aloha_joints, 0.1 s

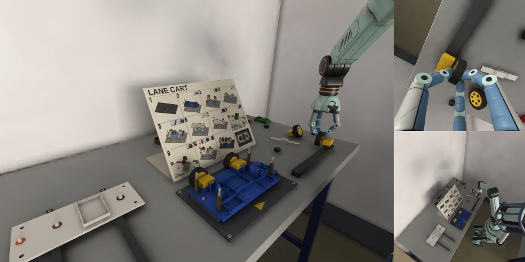R joints 65 22 102 12 53 -53, 190 -438 72, -2 1 -100, 95 -32 -2, 15, tips 0 -22 148, 11 7 146, -10 7 145. Torso joints 165. Base. Camera 282 426 360, 44 -82 -37, -88 -47 0
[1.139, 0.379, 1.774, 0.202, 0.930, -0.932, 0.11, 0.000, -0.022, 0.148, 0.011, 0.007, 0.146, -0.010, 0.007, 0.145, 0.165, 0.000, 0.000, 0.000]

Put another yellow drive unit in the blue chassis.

[1.115, 0.275, 1.813, 0.200, 0.983, -1.133, 0.00, 0.000, -0.008, 0.142, 0.009, -0.003, 0.142, -0.007, -0.001, 0.142, 0.165, 0.000, 0.000, 0.000]
